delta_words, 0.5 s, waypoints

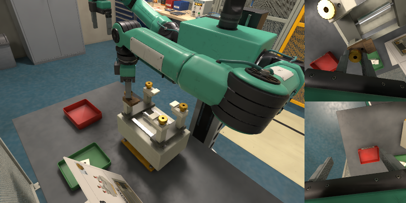R -222 242 860, 0 100 0, 71 0 -70, 110. L -62 365 526, 0 100 0, 9 0 -100, 29. Base. Camera 631, 4 61 79, 100 -7 0

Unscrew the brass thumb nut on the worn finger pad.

R right 0 L up 1 near 1 ccw 56 close 29 B500500500
